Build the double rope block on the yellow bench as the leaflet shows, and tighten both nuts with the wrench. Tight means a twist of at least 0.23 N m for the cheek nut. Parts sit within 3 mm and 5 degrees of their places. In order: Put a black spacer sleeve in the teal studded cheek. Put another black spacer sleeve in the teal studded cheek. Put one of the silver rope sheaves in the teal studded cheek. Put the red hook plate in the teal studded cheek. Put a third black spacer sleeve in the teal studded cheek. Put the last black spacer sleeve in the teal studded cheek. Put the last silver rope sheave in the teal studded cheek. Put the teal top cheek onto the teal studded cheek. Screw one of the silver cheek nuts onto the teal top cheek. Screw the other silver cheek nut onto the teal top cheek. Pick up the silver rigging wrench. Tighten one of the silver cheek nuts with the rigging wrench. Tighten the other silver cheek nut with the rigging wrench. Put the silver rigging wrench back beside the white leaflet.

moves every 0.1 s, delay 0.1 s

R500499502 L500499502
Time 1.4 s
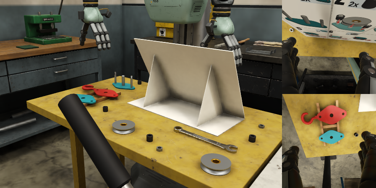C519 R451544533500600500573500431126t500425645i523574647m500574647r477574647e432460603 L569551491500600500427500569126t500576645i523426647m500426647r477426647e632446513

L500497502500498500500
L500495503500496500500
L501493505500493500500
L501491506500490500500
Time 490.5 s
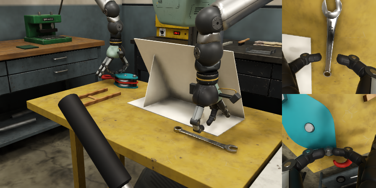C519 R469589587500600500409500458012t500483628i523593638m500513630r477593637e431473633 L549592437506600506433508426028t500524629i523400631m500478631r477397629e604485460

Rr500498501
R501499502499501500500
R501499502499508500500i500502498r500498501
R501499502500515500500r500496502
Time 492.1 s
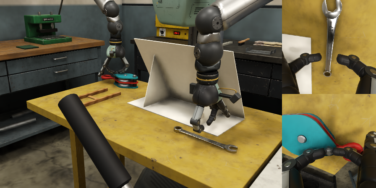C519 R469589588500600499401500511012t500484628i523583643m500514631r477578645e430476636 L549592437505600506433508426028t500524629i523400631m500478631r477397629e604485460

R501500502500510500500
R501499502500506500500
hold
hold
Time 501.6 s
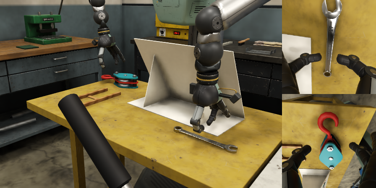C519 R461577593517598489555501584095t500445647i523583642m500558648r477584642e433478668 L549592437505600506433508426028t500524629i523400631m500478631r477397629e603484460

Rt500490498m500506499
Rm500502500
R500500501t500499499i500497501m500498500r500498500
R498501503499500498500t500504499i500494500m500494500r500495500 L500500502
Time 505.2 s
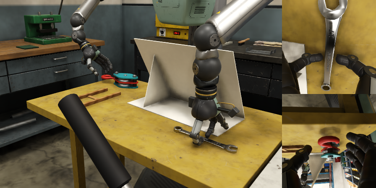C519 R450589601557573463555500583073t500454645i523544647m500544647r477544647e439490683 L549603437506600506434509426022t500521629i523400632m500482631r477397629e598485458

Lt500497500m500505500
Lt500497500m500505500
Lt500497500m500500499
Lt500501500m500501499
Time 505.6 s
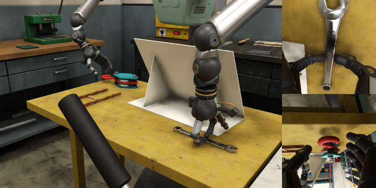C519 R450589601557573463555500583073t500454645i523544647m500544647r477544647e439490683 L549603437506600506434509426014t500518629i523400632m500487631r477397629e598485458

Lt500499499i500498498m500504498r500502501
Lt500498499i500501500m500506498r500506505
Lt500498499i500502501m500506498r500506505
Lt500497499i500502501
Lr500505504
Li500498499r500506504
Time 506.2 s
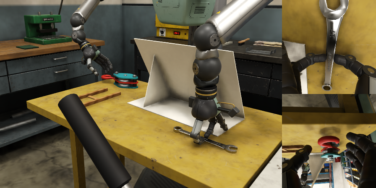C519 R450589601557573462555500583073t500454645i523544647m500544647r477544647e439490683 L549603438506600506434509426012t500518629i523406636m500488630r477403633e598485458

Lr500506504
L500499501
L500498501
L501496501
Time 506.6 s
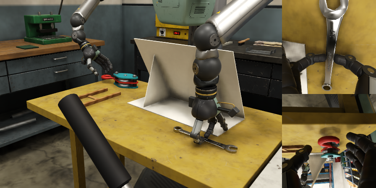C519 R450589601557573463555500583073t500454645i523544647m500544647r477544647e439490683 L549602437506600506434509426012t500518629i523405636m500488630r477409638e598485458

L501495501
L501493502t500496498i500501501m500507497r500502501
L501491502t500495498i500503502r500504503
L501490501m500508496r500505503
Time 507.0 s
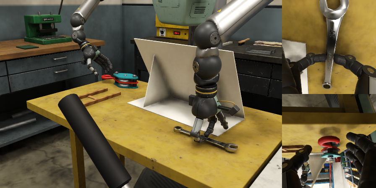C519 R450589601557573463555500583073t500454645i523544647m500544647r477544647e439490683 L550601437506600506434509426012t500517629i523404635m500488631r477410638e599485458

L501489501t500494497i500503502m500509495r500506503
L500489501t500493497i500505503m500511495r500506503
L500491501i500507504r500506503
L500492501
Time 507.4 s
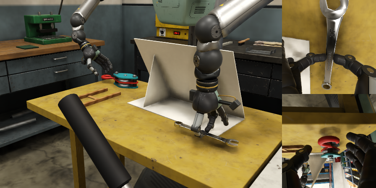C519 R450589601557573463555500583073t500454645i523544647m500544647r477544647e439490683 L550597438506600506434509426011t500517629i523408638m500488631r477416642e601485459

L500494501t500494497i500507504m500511493r500504502
L501496501i500507504r500503502
hold
hold
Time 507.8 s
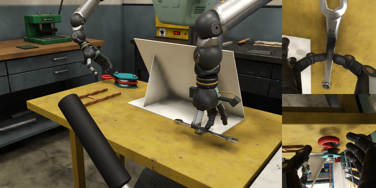C519 R450589601557573463555500583073t500454645i523544647m500544647r477544647e439490683 L550595437506600506434509426011t500516629i523417643m500488632r477421644e602485459

hold
L498495501
L495491501500501500500
L492488501500502500500
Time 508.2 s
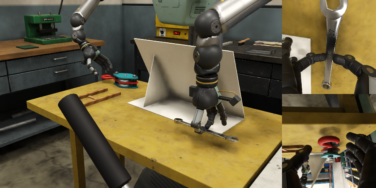C519 R450589601557573463555500583073t500454645i523544647m500544647r477544647e439490683 L549594437506600506434509426011t500516629i523420644m500488632r477422645e602485459

L489485500501502499500
L484484500501503499500
L479485501501504499500
L474486501501504499500
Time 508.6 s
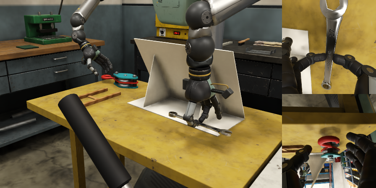C519 R450589601557573463555500583073t500454645i523544647m500544647r477544647e439490683 L543588437507599507431510429011t500516629i523420644m500488632r477422645e598483458

L468488501501505499500
L463490503501506499500
L457490506501507499500i500501500m500512492
L457491509500508499500
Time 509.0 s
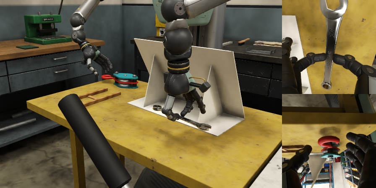C519 R450589601557573463555500583073t500454645i523544647m500544647r477544647e439490683 L528583438509599508425513435011t500516629i523420644m500488632r477422645e585481455

L459492513500508499500
L462493519501508499500t500495498i500502500e459493500
L464493524501508499500e459489503
L466494526500508499500
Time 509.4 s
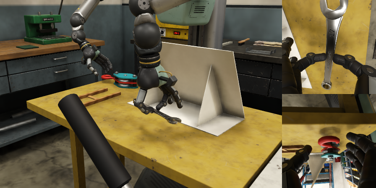C519 R450589601557573463555500583073t500454645i523544647m500544647r477544647e439489683 L510581444513599508418515445011t500516629i523422645m500488632r477422645e567479454

L468495527500507499500
L467495530500507500500
L467496531500508500500e463493509
L467495532501508500500e459488513
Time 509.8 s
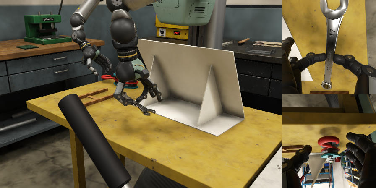C519 R450589601557573463555500583073t500454645i523544647m500544647r477544647e439490683 L495579456515599507412516455011t500517629i523423645m500488632r477422645e552477456

L467494532501508500500
L470495531500507499500
L471495531500507499500
L471496531500508500500
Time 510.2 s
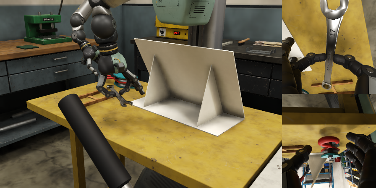C519 R450589601557573462555500583073t500454645i523544647m500544647r477544647e439489683 L480577470517598505408518465011t500517629i523423645m500488632r477422645e536473462

L469496529500508500500e463498522
L468496530501508499500e459493528
L467496531501508500500e459492532
L468495530500507500500
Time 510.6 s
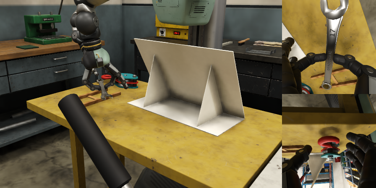C519 R450589601557573463555500583073t500454645i523544647m500544647r477544647e439489683 L466576483519598504404519477011t500517629i523423645m500488632r477422645e520472471

L468494530500507500500
L470495530500508500500
L471496530500508500500
L471496530500508499500
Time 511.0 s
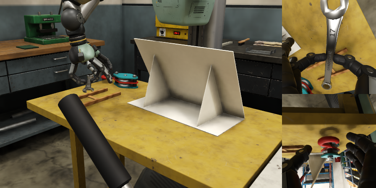C519 R450589602557573462555500583073t500454645i523544647m500544647r477544647e439489683 L451574497519598502403520489011t500517629i523423645m500488632r477422645e505471485

L472496532500508499500
L475496536500508500500
L481497539500508500500
L493498540500508500500
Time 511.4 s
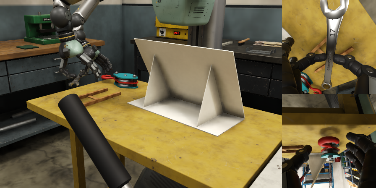C519 R449589602557573462555500583073t500454645i523544647m500544647r477544647e439489683 L439573512521598500402521501011t500517629i523423645m500488632r477422645e493473503

L503499542500508500500e492493525
L512499542500507500500
L519499541500506500500
L523499538500505500500
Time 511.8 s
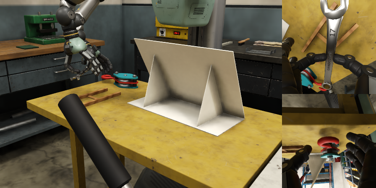C519 R450589602557573462555500583073t500454645i523544647m500544647r477544647e439490683 L440573531522598497403522512011t500517629i523423645m500488632r477422645e490471513

L526501537500505499500
L526501536500505499500e498498505
L525502535501504499500e497492510
L524503533501504500500
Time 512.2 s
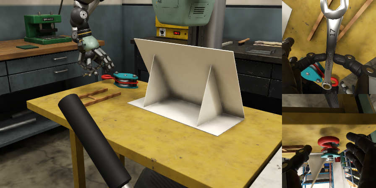C519 R450589602557573462555500583073t500454645i523544647m500544647r477544647e439490683 L451574547522597495405523519011t500517630i523423645m500488632r477422645e490469513

L522504529500504500500
L519505525
L516507520501501499500
L515508515
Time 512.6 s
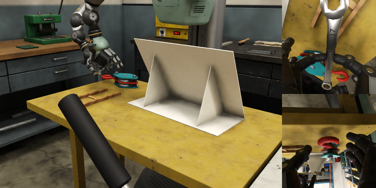C519 R450589602557573462555500583073t500454645i523544647m500544647r477544647e439489683 L459576559522597494406523523011t500517630i523423645m500488632r477422645e489468517

L512507511
L509506508
L507504505
L505502502
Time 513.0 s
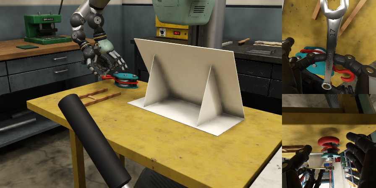C519 R450589602557573462555500583073t500454645i523544647m500544647r477544647e439489683 L464580564523597495406524524011t500517630i523423645m500488632r477422645e488471518

hold
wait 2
L501498500
hold
L502499499
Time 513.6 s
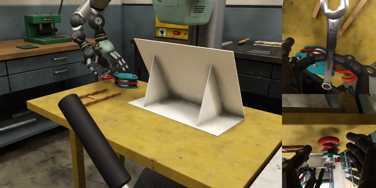C519 R450589602557573462555500583073t500454645i523544647m500544647r477544647e439489683 L464580565523597495406524524011t500517630i523423645m500488632r477422645e488472518

L502499498
hold
hold
hold
R503501499
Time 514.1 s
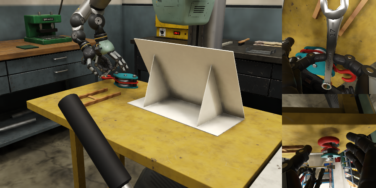C519 R450589602557573462555500583073t500454645i523544647m500544647r477544647e439489683 L464580564523597495406524524011t500517630i523423645m500488632r477422645e488472518

R505503498
R507504496
R508505495
R508507495500501500500
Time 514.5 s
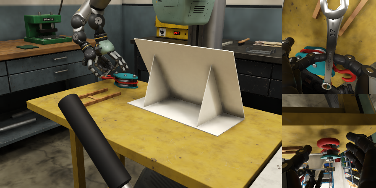C519 R451591601557573463555500583073t500454645i523544647m500544647r477544647e438490682 L464580564523597495406524524011t500517630i523423645m500488632r477422645e488472518

R508507496
R507505496
R505503496
hold
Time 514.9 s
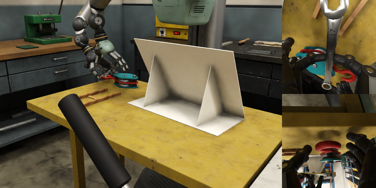C519 R454594599557573462556500583073t500454645i523544647m500544647r477544647e438492681 L464580564523597495406524524011t500517630i523423645m500488632r477422645e488472518

hold
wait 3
R502499499 Lm500512491
hold
R502499499
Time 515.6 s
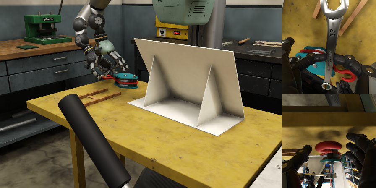C519 R454594598556573462556500583073t500454645i523544647m500544647r477544647e438493681 L464580564523597495406524524011t500517630i523423645m500489632r477422645e488472518

hold
hold
Rt500501500i500498500m500499500r500498500
Rt500504500i500495500m500495500r500495500 Lm500510493
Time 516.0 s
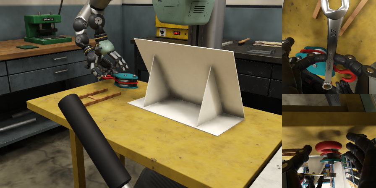C519 R455594598556573462556500583073t500454645i523544647m500544647r477544647e438493681 L464580564523597495406524524011t500518630i523423645m500489630r477422645e488472518

hold
Rt500504500i500495500m500495500r500495500
Rt500504500i500495500m500495500r500495500
Rt500504500i500495500m500495500r500495500
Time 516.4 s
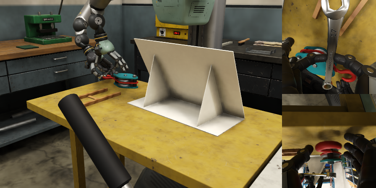C519 R455594598557573462556500583065t500457645i523539647m500540647r477539647e438493681 L464580564523597495406524524011t500518630i523423645m500489630r477422645e488472518

Rt500505500i500495500m500495500r500495500
Rt500505500i500495500m500495500r500495500 Lt500493496m500509495
Rt500505500i500495500m500495500r500495500 Lt500493496m500508497
Rt500505500i500495500m500495500r500495500 Lt500495497
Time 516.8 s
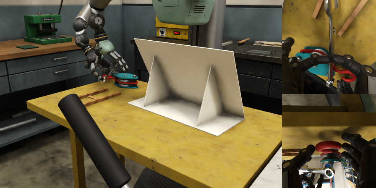C519 R454594598556573462556500583056t500461645i523533647m500535647r477533647e438493681 L464580564523597495406524524000t500513628i523423645m500497625r477422645e488472518

Rt500505500i500495500m500494500r500495500 Lt500501501i500475484m500496505r500476484
Rt500506500i500495500r500495500 Lt500498501i500474484m500499504
Ri500495500m500494500r500495500 Lt500496501
Rt500506500i500495500r500495500 Lt500495501m500501501
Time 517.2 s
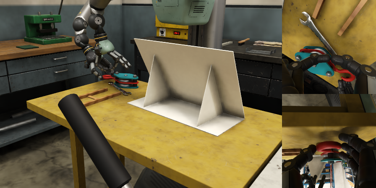C519 R454594598556573462556500583051t500464645i523528647m500533647r477528647e438493681 L464580564523597495406524524000t500512628i523402632m500495630r477403633e488472518

Rt500506499i500495500m500493499r500495500 Lt500495500
Ri500495500r500495500 Lt500499500m500502499
Rt500506499i500495500r500495500 Lt500498498i500503502m500506496r500502502
Rt500505500i500495500r500495500 Lt500496497i500506505m500510494r500505504
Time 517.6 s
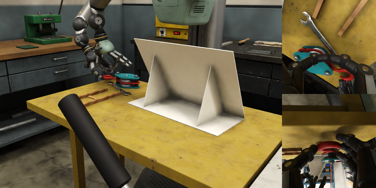C519 R454593598556573461556500583046t500467645i523522647m500531647r477522647e438492681 L464580564523597495406523524000t500509629i523397629m500494631r477398630e488472518

Ri500495500m500495500r500495500 Lt500495496i500506505m500510494r500506505
Rt500504500i500495500m500495500r500495500 Li500506505r500506505
Rt500504500i500495500m500495500r500495500 L502499499t500495497i500506505r500506505
Rt500505500i500495500m500495500r500495500 Li500507505r500507505
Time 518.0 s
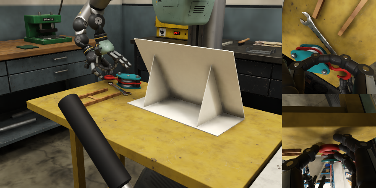C519 R454594599556573462556500583039t500471645i523516647m500528646r477517647e438493681 L464580564523597495406524524000t500509628i523404635m500497629r477404635e488472518

Ri500495500m500495500r500495500 Li500507504r500507504
Rt500504500i500494500m500495500r500494500 Li500507504r500507504
Rt500505500i500494500m500495500r500494500 Li500507504r500507504
Ri500494500m500495500r500494500 Li500507504r500507504
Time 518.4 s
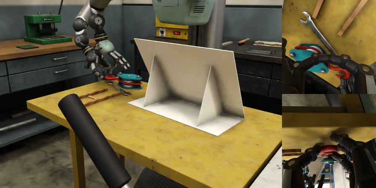C519 R454594599557573462556500583031t500475645i523510647m500524646r477511647e438493681 L464580564523597495406524524000t500508628i523412640m500497629r477412640e488472518

Rt500505500i500494499m500495500r500494499 Li500507504r500507504
Rt500505500i500496500m500501500r500496500 Li500506503r500507503
Rm500501500 Li500505502r500505502
Rt500505500
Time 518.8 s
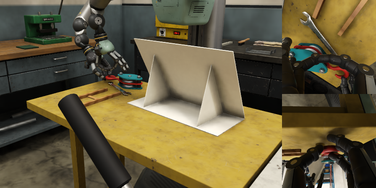C519 R454594599556573462556500583024t500480645i523505647m500523647r477505647e438493681 L464580564523597495406524524000t500508628i523420644m500497629r477421644e488472518

Rt500504500
Rt500504501
Rt500504501
Rt500499500i500512500m500492500r500512500
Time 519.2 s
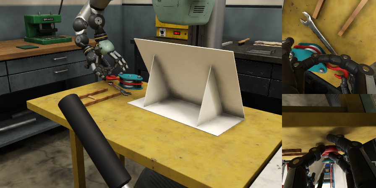C519 R454594598556573462556500583022t500484645i523504647m500524647r477504647e438493681 L464580564523597495406524524000t500508628i523422645m500497629r477422645e488472518

Rt500495500i500514500m500496500r500514500
Rt500491500i500514500m500501500r500517500
Rt500488500i500515500m500506500r500515500
Rt500487500i500514500m500510500r500514500
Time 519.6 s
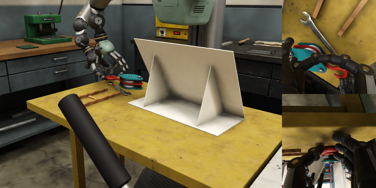C519 R455594598557573462556500583023t500480645i523517647m500521647r477518647e438493681 L464580564523597495406524524000t500508628i523423645m500497629r477422645e488472518

Rt500487500i500515500m500511500r500514500
Rt500487500i500513500m500512500r500514500
Rt500487500i500513500m500512500r500513500
Rr500510500
